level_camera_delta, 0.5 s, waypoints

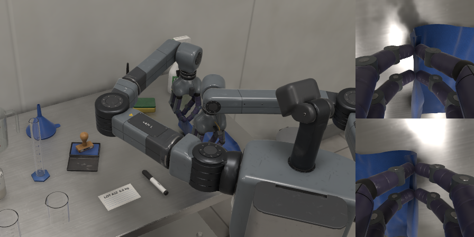R 187 1226 1416, 1 100 -1, -94 1 -35, 0, tips 22 -9 177, 22 9 177, -22 7 177, -22 -10 177. L 111 1226 1620, 0 100 0, 94 0 34, 0, tips 22 8 177, 22 -10 177, -22 -7 177, -22 11 177. Camera 1332, 4 61 79, 100 -7 0

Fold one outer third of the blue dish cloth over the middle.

R465534487500500501500t500511495i500486494m500485493r500516493 L466532486500500500500t500490496i500515494m500514494r500486494
